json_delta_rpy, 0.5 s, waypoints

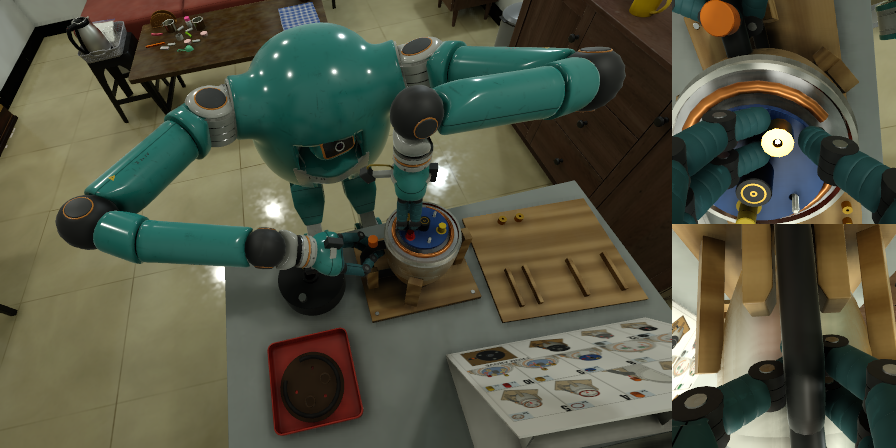R 431 41 136, 2 84 -54, -100 2 0, 0, tips 0 6 141, 12 6 144, -12 4 144. L 397 111 219, 4 -1 -100, -96 28 -4, 16, tips 0 17 145, 12 -16 146, -12 -16 146. Base. Camera 745 -34 784, -54 1 -84, 19 97 -11

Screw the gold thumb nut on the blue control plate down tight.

{"right": {"position": {"x": 0.7, "y": -6.0, "z": 1.1}, "rotation": {"roll": -0.2, "pitch": -0.1, "yaw": 0.0}, "thumb": {"thumb_x": 0.0, "thumb_y": 24.8, "thumb_z": -20.3}, "index": {"index_x": 0.0, "index_y": -22.7, "index_z": -13.1}, "middle": {"middle_x": 0.0, "middle_y": -24.0, "middle_z": -14.0}}, "left": {"position": {"x": -1.2, "y": -1.5, "z": -1.1}, "rotation": {"roll": 0.0, "pitch": -0.6, "yaw": -0.3}, "grip": 0.00, "thumb": {"thumb_x": 0.0, "thumb_y": -15.1, "thumb_z": -5.2}, "index": {"index_x": 0.0, "index_y": 11.4, "index_z": -3.4}, "middle": {"middle_x": 0.0, "middle_y": 11.9, "middle_z": -3.8}}, "base": {"forward": 0.1, "left": 0.3, "turn_left": 0.0}}
